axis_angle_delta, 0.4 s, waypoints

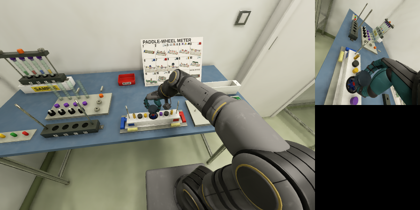R 391 126 105, 0 0 -100, 58 81 0, 40, tips 12 14 104, 20 67 105, 5 67 105. Base. Head -7 47. Camera 18 149 529, 68 -8 -73, -12 -99 0

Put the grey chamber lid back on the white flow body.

position: 0.1 0.0 -1.9; rotation: 0.68 -0.17 0.71 0.4; gripper: 2.5; thumb: 0.1 1.9 -0.4; index: -0.1 -1.1 -0.1; middle: 0.0 -1.0 -0.2
base: 0.0 0.0 0.0
